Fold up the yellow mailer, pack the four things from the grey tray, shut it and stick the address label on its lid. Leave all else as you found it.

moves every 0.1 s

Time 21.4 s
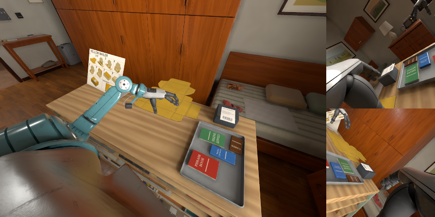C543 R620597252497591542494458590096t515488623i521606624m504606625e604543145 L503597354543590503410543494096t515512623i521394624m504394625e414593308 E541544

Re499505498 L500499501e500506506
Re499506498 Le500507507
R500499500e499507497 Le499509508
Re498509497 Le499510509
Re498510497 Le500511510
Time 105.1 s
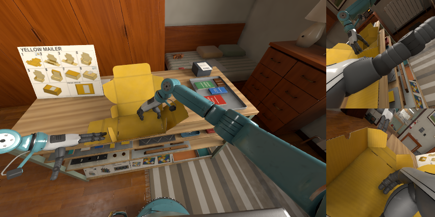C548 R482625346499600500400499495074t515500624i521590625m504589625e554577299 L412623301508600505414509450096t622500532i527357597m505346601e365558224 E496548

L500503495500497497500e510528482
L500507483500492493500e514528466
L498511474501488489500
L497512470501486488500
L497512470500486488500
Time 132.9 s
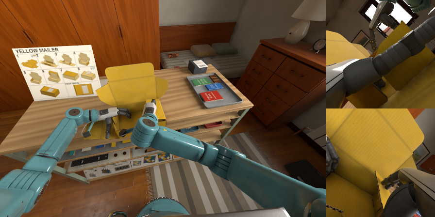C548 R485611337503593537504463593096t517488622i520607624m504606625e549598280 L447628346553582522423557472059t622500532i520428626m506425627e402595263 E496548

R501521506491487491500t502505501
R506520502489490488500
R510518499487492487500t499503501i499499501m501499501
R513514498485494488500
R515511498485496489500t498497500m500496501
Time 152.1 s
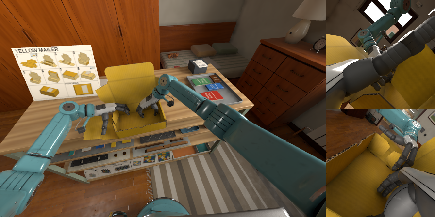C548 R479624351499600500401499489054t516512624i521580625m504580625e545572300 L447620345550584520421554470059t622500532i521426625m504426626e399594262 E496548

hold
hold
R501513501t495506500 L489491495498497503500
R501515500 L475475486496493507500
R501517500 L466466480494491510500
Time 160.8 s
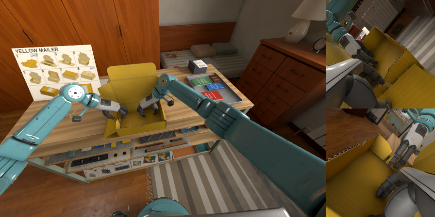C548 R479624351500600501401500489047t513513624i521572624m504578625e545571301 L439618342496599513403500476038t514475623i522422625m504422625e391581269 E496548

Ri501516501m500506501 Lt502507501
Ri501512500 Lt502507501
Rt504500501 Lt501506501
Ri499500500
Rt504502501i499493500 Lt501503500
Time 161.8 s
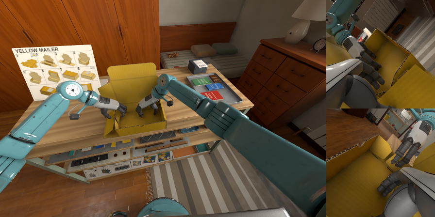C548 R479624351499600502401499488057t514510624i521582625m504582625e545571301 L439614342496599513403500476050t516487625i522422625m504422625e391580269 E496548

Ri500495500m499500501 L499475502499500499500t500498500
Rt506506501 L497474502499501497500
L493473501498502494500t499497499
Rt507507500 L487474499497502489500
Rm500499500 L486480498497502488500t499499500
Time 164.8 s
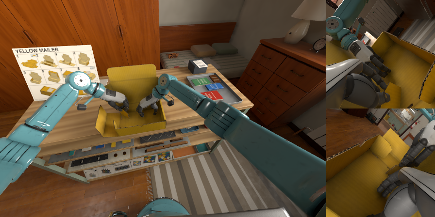C548 R479624352499600502401499488052t515514624i521581626m504580625e545570301 L446610348498599515402501482000t516460625i521435625m505456619e396578277 E496548

Rt510507500 L474510488t500492497i499505499m499492506
L472510491t500491497i499506499
L478510490496500500500t500490497m500495505
L486509486495500500500t500492497i500504499m500496503
Ri500499500 L493507480493500500500t499494498m500497502
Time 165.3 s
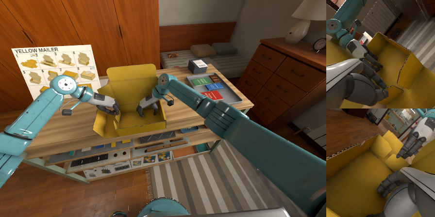C548 R479624352499600502401500488052t516514624i522581626m504580625e545570301 L435611342498599513402501481000t517451622i521435626m504452622e389578270 E496548

R499501501500500500500 L501501505501500500500t499495498i500510497m500498502
Lt499498499i500505498m500498501
R499502502t500501500 Lt499497499i500504499m500499501
Rt493495500 Lt499495498
Rt492493500 Lt499494497i500505498m500500501
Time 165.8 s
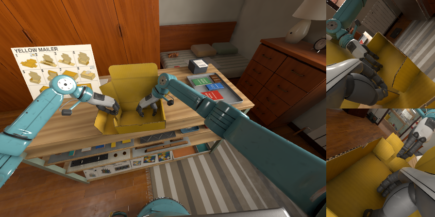C548 R479624351500600502401500488047t521519625i522580625m504580625e545570301 L436611343498599514402501481000t517450622i521440625m504450623e390578270 E496548

Rt493493500 L500501496498500500500t500493497i499506498m500501500
R501505499499500501500t496497500i499500500 L502502477493500499500t500493497i499507498m500501499
R501508498498501501500t497497500 L504503461490500498500t500492497m500501499
R502510497e502501500 L508504466491500499500t500491496i500508497m500501499
R502511498499500501500t497498500e503501501 L512504480493501499500t501490495i500507497m500502499
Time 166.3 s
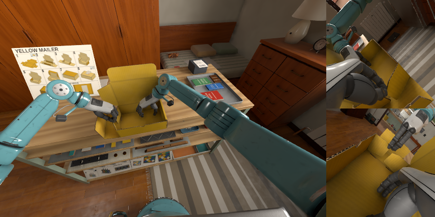C548 R479624351499600500401499489053t516513624i521580625m504580625e546570301 L438611331500600503402500481000t516449622i521441624m504451623e387579265 E496548

L518504492t501489495i500508497
L521504498t501488494i500509497m500502499
L522504499i499510497m500503499
Rt496500500 L521504497498500500500t502487494
L518504495t503486493i499510496
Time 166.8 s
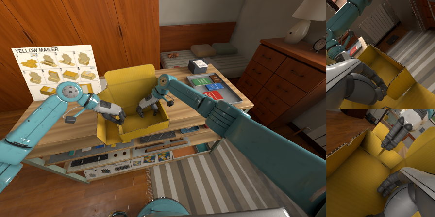C548 R479624351499600500401499489052t517513624i521580625m504580625e546570301 L447611328500600500402500481000t515448621i520442624m504451623e390581267 E496548

L512504496t503485493i500511496
Rt495499500i501500500 L503504498t504485492i500512495m501504498
Rt494499500 L494503501t504484492
L484501504t503483491i499513495m501505498
Rt493499500 L479496507500500499500i499514494m501505497
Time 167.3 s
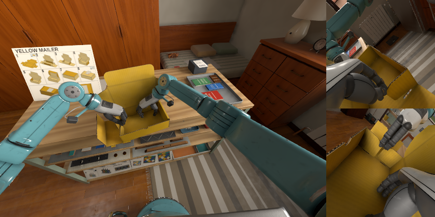C548 R479624351499600500401499489052t517513624i522580625m504580625e546570301 L447611328500600499402500481000t516447621i521442624m504451623e390581267 E496548

L480488508501499497500t502481490i499515494
L484482507501497496500t502483490m500505497
Rt493499501 L489477508502496494500t503482489
L492475510502495492500t503482489i499517493m500506497
Rt492499500 L493475511502495491500t504481489i499518492
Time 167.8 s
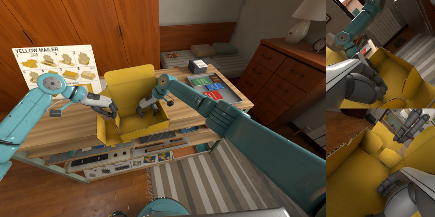C548 R479624351499600500401499489052t516514625i522580625m504580625e546570301 L440601331510600502403510476000t515445620i521441625m504451623e386578266 E496548

Rt492499500 L493477510502495492500t504480488m501507497
L496486506i498518492
L499496503
hold
Rt492499499
Rt491498499
hold
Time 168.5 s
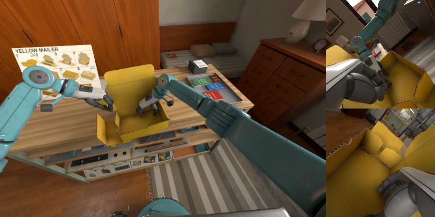C548 R479624351499600500401499489052t516513624i522580625m504580625e546570301 L439594334517599504406517472000t516445620i522441625m505452623e385576266 E496548

L501501501
Ri499500500
hold
Rt491499500
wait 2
R502511502500498501500
R503511501500496500500 L500501502
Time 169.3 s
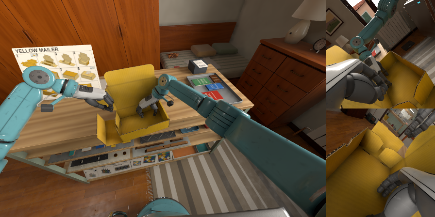C548 R479624351499600499401499489052t516513624i521580625m504580625e545569301 L439594334517599504406517472000t516445620i522441625m505452623e385576266 E496548

R503512500500494500500t490499500
R503513499500493500500i501500500e493496500
R503513499500494499500t490499499e495497500
Re497501499
Rt493499499
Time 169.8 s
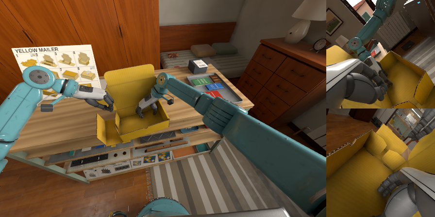C548 R479624350500600500402500481052t511512624i520580625m504580625e543566302 L439594334517599504406517472000t516445620i522441625m505452623e385576266 E496548

Rm500501501
Rt496500500
Rt497500500i502500501m500502501 L497502500501499497500t502489494i499512496m500499500
L493503497504497493500t499521506i500487503m499475505
Rt498500500 L489504496506496491500t498554506i500466502m499450504
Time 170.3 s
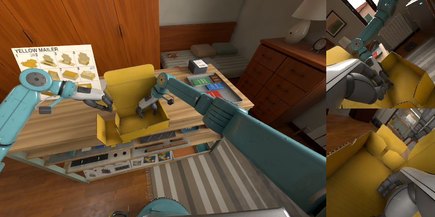C548 R479624350500600500402500481052t512513624i521580625m504580625e543566302 L438594333521597507407522471000t516446620i522439626m505448624e384578263 E496548

R503513499500499499500t498500500 L489504496507496490500t497562503i500462500m500447501
Rt499500500 L489504496506496490500t500547497i499471497m500467497
Rt499500500 L489504495506496490500i499483497m500486497
Rt500501500i501500500 L490504495506496490500
L490505496506496490500
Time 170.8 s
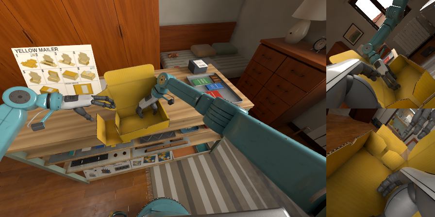C548 R479624350499600500402499481053t512513624i521580626m504580625e543567302 L433595330538590521415543468096t515511623i521395624m504394625e380583249 E496548

Rt501501501 L490507496507497488500
L489510496508499485500
Rt502501501 L489513496508500483500
Rt502501500 L490515496508501483500
Rt503501500m499502501 L494519497507502484500
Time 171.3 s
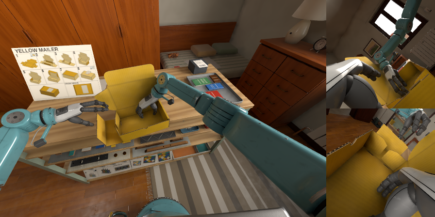C548 R479624350500600501402500480052t513513625i521581625m504580625e543566302 L428600328560573534432568474096t515512623i521396625m504394625e386592240 E496548

L498525499506502487500
Rt503501500 L502528501504501490500
Rt504501500i500499500 L505528503503500492500
L508521504502500494500
Rt505501500 L512511506e507503505
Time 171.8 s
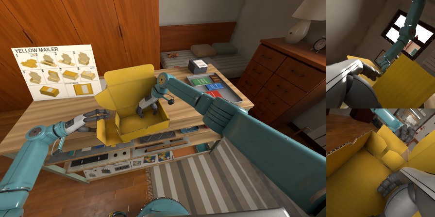C548 R479624350499600500402499480053t513513624i521581625m504580625e543566302 L430612328573557538446582481096t515512623i521396625m504394625e396600241 E496548

L510504505
L505502503
Rt506501501
hold
hold
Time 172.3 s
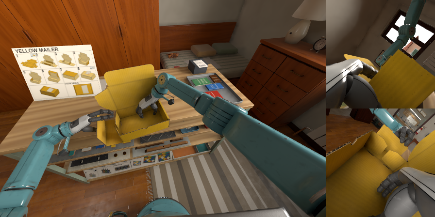C548 R479624350499600501402500480053t513513624i521581625m504580625e543566302 L432613329573557538446582481096t515512623i521396625m504394625e397601241 E496548

Rt507502500
Ri500498500
Rm500502500 L499500501
Rt507502500
hold
Rt506502501
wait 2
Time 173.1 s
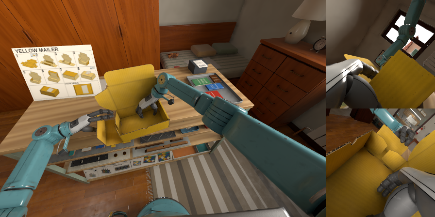C548 R479624350500600500402500480053t515513624i521581625m504581625e543566302 L432613329573557538446582481096t515512623i521396625m504394625e397601241 E496548

Rm500501501
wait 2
R503514499i499497500 L502502501
R503515499 L504502502
L507502503
L509500505
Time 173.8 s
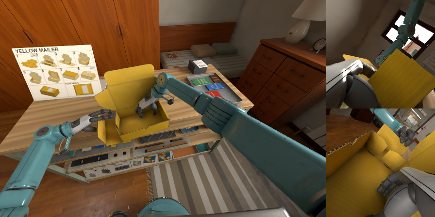C548 R479624351500600501402500479052t516513625i521580625m504580625e542566302 L434613330573557538446582481096t515512623i521396625m504394625e397601242 E496548

Rm500501501e503504500 L508497505500500501500
Rt505502500 L505493504t501500500
L504490503499500501500
Rt505503500 L505489503499500502500
L505490504499499503500
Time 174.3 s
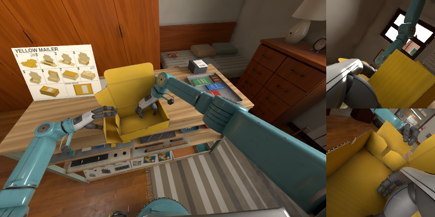C548 R479624350500600501402500479052t516513624i521580625m504580625e543565302 L437609331572559537444580481096t515513623i521396625m504394625e397601242 E496548

Rm500502501 L506492504499499502500
Rt504503500 L504495503499500501500
Lt500498500
hold
hold
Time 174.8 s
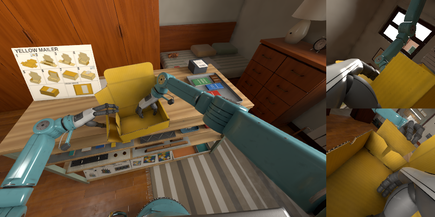C548 R479624350500600500402500479053t516513624i521580625m504580625e543565302 L439606332570561537442579480096t516512622i521396625m504394625e396600242 E496548

Rt504504500i499498500
Lt500497500
Lt500497501
Ri499499501 Lt500496501
Lt500495501
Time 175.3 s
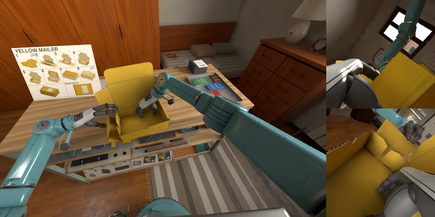C548 R479624350499600500402499479052t516513624i521580626m504581625e543565302 L439606332570561537442579480096t516510623i521396625m504394625e396600242 E496548

Rt503504501 L504499503499500502500t500496501
Ri500499500 L509496506498500504500
L513495508497500505500
L514496508497500505500
L514498507497500505500
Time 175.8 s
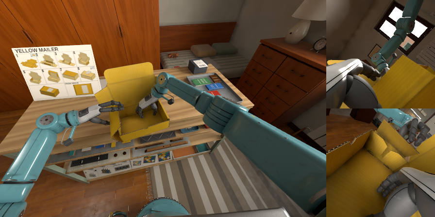C548 R479624351500600500402500480052t516513625i521580626m504581625e543565303 L444604334565568534436573476096t516508623i521396625m504394625e395599245 E496548

L514498507498499505500
L515500507498499505500
Rt503503500 L515501507497500505500
L510501506498500503500
Lt500499500
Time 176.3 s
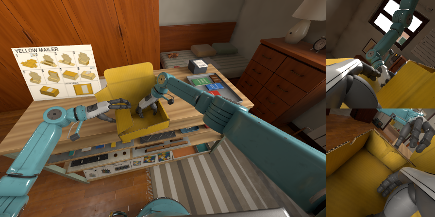C548 R479624350500600500402500480052t516513625i521580626m504581625e543565303 L450604336559574532430567473096t515508623i521396625m504394625e395597249 E496548

hold
Rt502503500
Rt502503499
Rm500501500 L500501502500500500500
Ri500499500
Rt502504500 Lt501499500
hold
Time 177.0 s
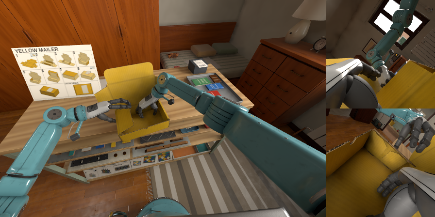C548 R479624350499600500402499480053t515513624i521580625m504581625e543565302 L450604336559574532430567473096t516509623i521396625m504394625e395597249 E496548

L499503501t500493503i500505501m500505500
Rm500500501 L495507500499500502500t499494502i500510501m500510500
L491511498497500504500t499496501i500510500m500512500
Rt502504501 L490513498497499505500t500501500i500507499m500512500
L491512498498499504500i500504499m500512500
